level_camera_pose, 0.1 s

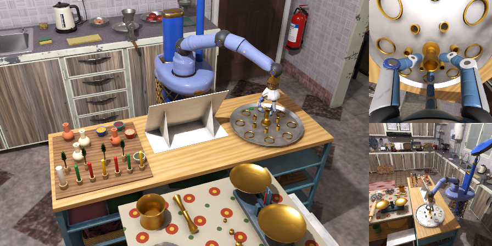R 462 1078 1583, -1 100 -1, -27 0 96, 43, tips 0 -29 147, 26 15 147, -26 16 146. Base. Camera 1176, 0 59 81, 100 0 0
R616770646499600499473500596043t500500500i500500500m500500500 B500500500

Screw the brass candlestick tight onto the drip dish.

R616770646499600499473500596035t500505500i496497500m504498500
